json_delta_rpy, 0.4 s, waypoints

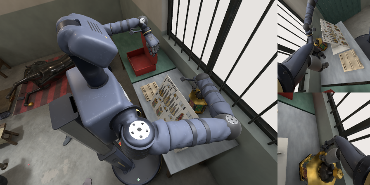R 602 -22 953, -1 -6 -100, 73 68 -5, 12, tips 16 31 124, 24 55 125, 6 61 124, -10 43 56, -22 42 51. L 470 296 1128, 0 -7 -100, -1 100 -7, 7, tips 16 -31 125, 16 -62 126, 7 -44 74, -10 -40 66, -21 -39 59. Base. Camera 52 -373 1733, 21 57 -79, 85 -51 -14

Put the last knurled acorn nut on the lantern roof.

{"right": {"position": {"x": 3.4, "y": -0.3, "z": -2.1}, "rotation": {"roll": 0.3, "pitch": -2.6, "yaw": -43.1}, "grip": 0.00, "thumb": {"thumb_x": 0.9, "thumb_y": 16.6, "thumb_z": -5.2}, "index": {"index_x": -2.0, "index_y": -5.1, "index_z": -1.0}, "middle": {"middle_x": -0.3, "middle_y": -7.2, "middle_z": -2.8}, "ring": {"ring_x": -0.1, "ring_y": 0.2, "ring_z": -0.1}, "little": {"little_x": 0.3, "little_y": 0.0, "little_z": -0.1}}, "left": {"position": {"x": 0.7, "y": 0.0, "z": -0.2}, "thumb": {"thumb_x": 0.1, "thumb_y": 1.0, "thumb_z": 0.1}, "index": {"index_x": 0.7, "index_y": -0.8, "index_z": 0.1}, "middle": {"middle_x": 0.0, "middle_y": 0.0, "middle_z": -0.8}, "ring": {"ring_x": -0.1, "ring_y": 0.0, "ring_z": -0.4}, "little": {"little_x": 0.6, "little_y": -0.1, "little_z": -0.6}}}
